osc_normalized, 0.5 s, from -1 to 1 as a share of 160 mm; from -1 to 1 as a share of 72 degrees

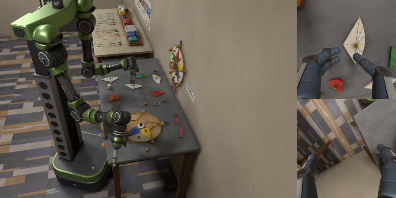R 520 -450 972, 0 0 -100, 0 100 0, 126, tips 0 -75 146, 12 74 147, -12 74 147. L 373 366 884, 0 0 -100, -8 100 0, 27, tips 0 23 145, 12 -21 146, -12 -22 147. Base. Camera 839 -1263 2110, -15 75 -64, 97 23 4

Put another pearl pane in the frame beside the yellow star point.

[0.000, 0.000, 0.000, 0.000, 0.000, 0.000, -1.00, 0.000, 0.000, 0.000, 0.000, 0.000, 0.000, 0.000, 0.000, 0.000, -0.033, 0.126, -0.168, 0.002, -0.002, 0.060, 0.57, 0.000, 0.000, 0.000, 0.000, 0.000, 0.000, 0.000, 0.000, 0.000, 0.000, 0.000, 0.000]
